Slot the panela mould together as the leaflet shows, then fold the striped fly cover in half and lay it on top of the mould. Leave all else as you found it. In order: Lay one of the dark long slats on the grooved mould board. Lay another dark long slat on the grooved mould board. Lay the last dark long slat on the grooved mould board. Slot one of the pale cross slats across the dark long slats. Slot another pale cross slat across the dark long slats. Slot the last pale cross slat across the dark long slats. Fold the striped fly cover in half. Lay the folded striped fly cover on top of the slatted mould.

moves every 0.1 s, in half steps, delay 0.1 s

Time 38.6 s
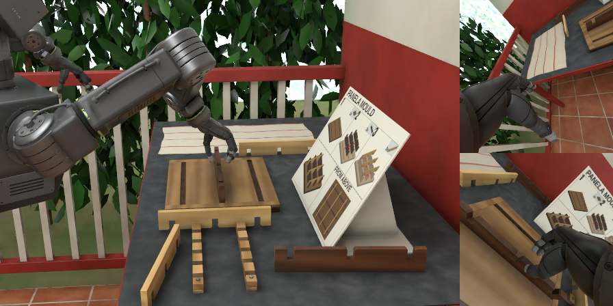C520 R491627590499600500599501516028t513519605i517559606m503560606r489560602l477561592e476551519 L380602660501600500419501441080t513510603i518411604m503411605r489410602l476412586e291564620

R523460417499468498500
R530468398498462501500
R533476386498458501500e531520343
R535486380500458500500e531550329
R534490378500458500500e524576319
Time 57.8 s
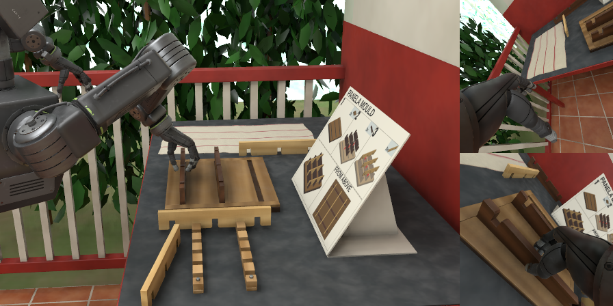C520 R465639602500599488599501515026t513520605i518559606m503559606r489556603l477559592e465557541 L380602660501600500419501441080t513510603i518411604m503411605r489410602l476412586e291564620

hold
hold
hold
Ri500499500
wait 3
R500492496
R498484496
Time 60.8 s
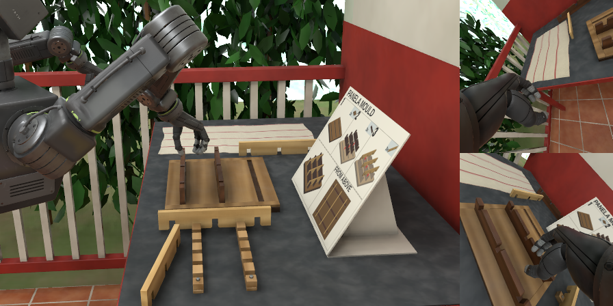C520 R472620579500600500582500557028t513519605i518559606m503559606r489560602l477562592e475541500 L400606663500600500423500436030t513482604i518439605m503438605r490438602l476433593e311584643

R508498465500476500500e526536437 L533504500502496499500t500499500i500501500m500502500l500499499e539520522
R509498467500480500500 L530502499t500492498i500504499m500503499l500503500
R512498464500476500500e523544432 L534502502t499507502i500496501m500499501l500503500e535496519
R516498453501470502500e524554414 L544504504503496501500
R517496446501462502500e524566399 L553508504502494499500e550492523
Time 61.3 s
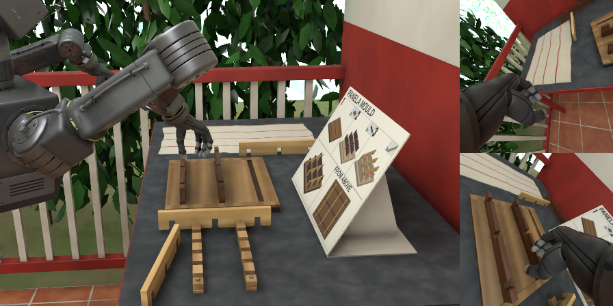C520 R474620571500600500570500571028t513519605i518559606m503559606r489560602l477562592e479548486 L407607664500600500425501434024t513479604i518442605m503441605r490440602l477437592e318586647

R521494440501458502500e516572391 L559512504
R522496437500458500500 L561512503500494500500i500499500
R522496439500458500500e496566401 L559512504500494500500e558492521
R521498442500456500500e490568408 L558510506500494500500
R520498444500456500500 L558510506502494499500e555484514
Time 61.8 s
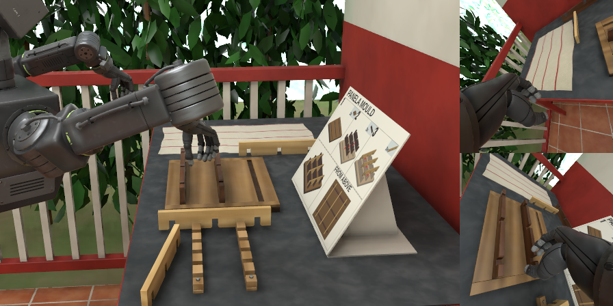C520 R478619561499600500550501587028t513519605i518559606m503559606r489560602l477562592e480561466 L418609665500600500427500431028t512481605i518440605m503441605r490440602l477438592e329585652

R520498444500456500500 L560510505502494499500
R519496447500456500500 L562510504502494499500e558478511
R520496449500456500500 L561510503502494499500
R519496451500456500500 L562510504502494499500e561474507
R520496453500456500500 L560508505502494499500e560472505
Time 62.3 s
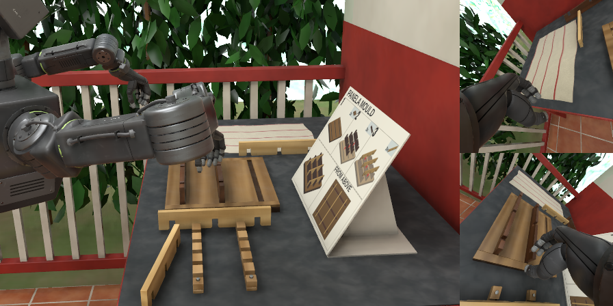C520 R482619551499600500522501597028t513519605i518559606m503559606r489560602l477562592e476571452 L430612666500600501430500428028t512481605i518440605m503441605r490440602l477438592e340582654

R520496453500456500500 L561510507e559470504
R521496455502456499500 L559510508500494500500e560470501
R519498456502454499500 L559512508499494498500e559472499
R518500458500454500500 L558512506501494497500e560472496
R519498460500456500500 L560510505501494497500
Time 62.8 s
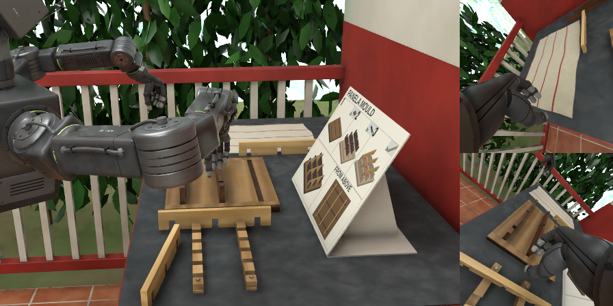C520 R487619541499600500490500599028t513519605i518559606m503559606r489560602l477562592e474576446 L443614667500600500433500426028t512481605i518440605m503441605r490440602l477438592e352576654

R520498462500456500500 L558510506502494499500
R519498465500456500500 L556510507502494499500
R520498467499456498500 L556510507502494499500e562494491
R519498469501456497500 L559512508502494499500
R519498469499456498500 L559510508502494499500
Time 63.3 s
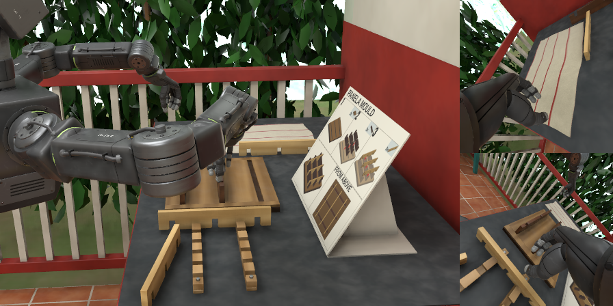C520 R490618535500600500464500593028t513519605i518559606m503559606r489560602l477562592e474577446 L454616669500600501436501423028t512481605i518440605m503441605r490440602l477438592e364574653

R520498471500456500500 L559510508500494500500
R519498474500458500500 L556510507
R516498477500462500500 L552508507501496497500
R511498482499468498500e510486517 L544508504501496497500
R509498487499476498500 L533506505
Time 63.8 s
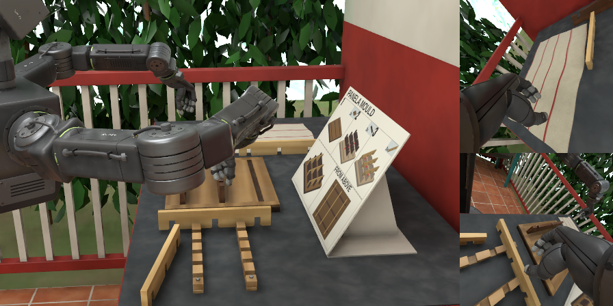C520 R495618529500600500439500579028t513519605i518559606m503559606r489560602l477562592e475577449 L465619670500600501439500421028t512481605i518440605m503441605r490440602l477438592e375575650

R505500491499482498500 L521504503
L510502502502498499500
hold
hold
hold
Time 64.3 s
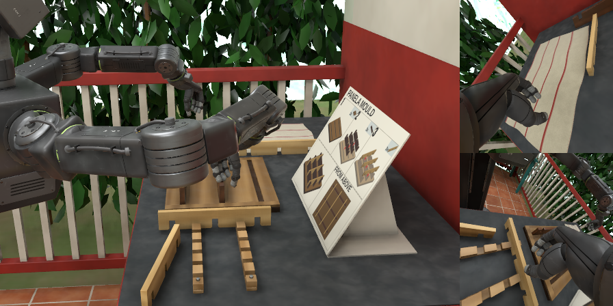C520 R496619528501600500432500573028t513519605i518559606m503559606r489560602l477562592e476575450 L469619671500600501440501420028t512481605i518440605m503441605r490440602l477438592e378575649

hold
hold
R498498501
R496498502 L496498500
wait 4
B501502498
B505508490
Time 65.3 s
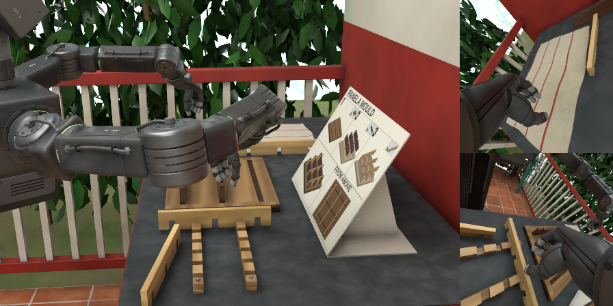C520 R496619528501600500432500573028t513519605i518559606m503559606r489560602l477562592e476575450 L469619671500600501440501420028t512481605i518440605m503441605r490440602l477438592e378575649

B511516479
B518525468
L498502505498500501500 B524534458
B529541449
B534547440
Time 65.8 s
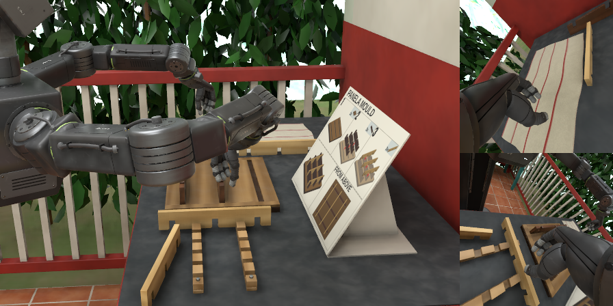C520 R495619529501600500439500580028t513519605i518559606m503559606r489560602l477562592e466575455 L483619674500600501432501427028t512481605i518440605m503441605r490440602l477438592e394575664

L497498499 B538551434
B541555429
B542557427
B543558426
B543557426
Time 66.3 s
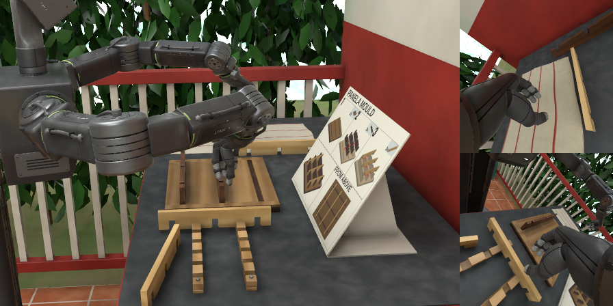C520 R494619533501600500463500593028t513519605i518559606m503559606r489560602l477562592e448575467 L522619675500600501415501448028t512481605i518440605m503441605r490440602l477438592e429575687

B541555429
B538551433
B535547440
B530541447
B525535456
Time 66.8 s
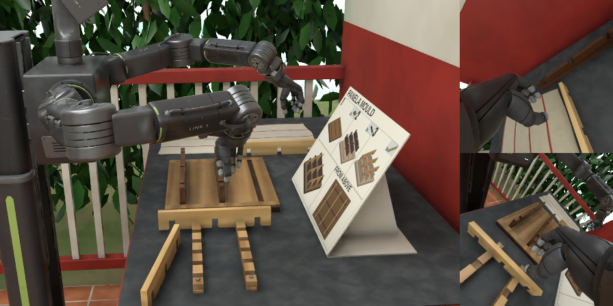C520 R495619535501600500483500599028t513519605i518559606m503559606r489560602l477562592e434575482 L552619669501600501406501467028t512481605i518440605m503441605r490440602l477438592e467575701

B519527466
B513519477
B506509488
hold
hold
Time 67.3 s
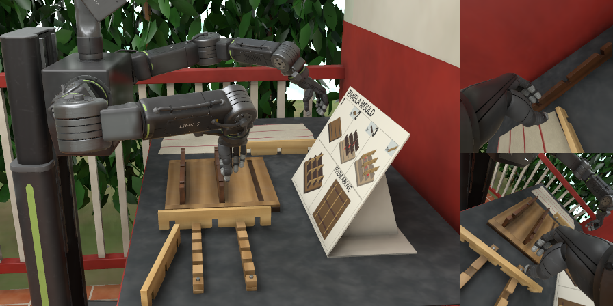C520 R495619536500600499492501600028t513519605i518559606m503559606r489560602l477562592e431575487 L564620664500600500403501475028t512481605i518440605m503441605r490440602l477438592e479575704

hold
hold
hold
hold
hold
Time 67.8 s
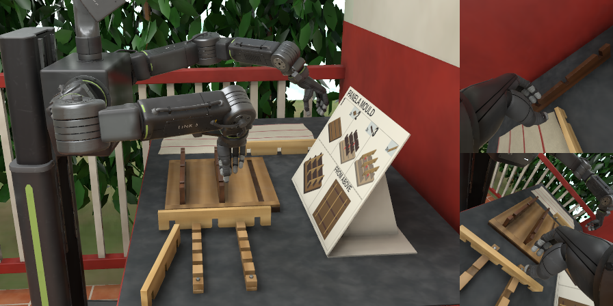C520 R495619536500600500492500600028t513519605i518559606m503559606r489560602l477562592e431575487 L564619664501600501403501475028t512481605i518440605m503441605r490440602l477438592e479575703

L509500496500502500500
L524506489500504500500
L544516482500508500500
L560526477499510498500
L570536474
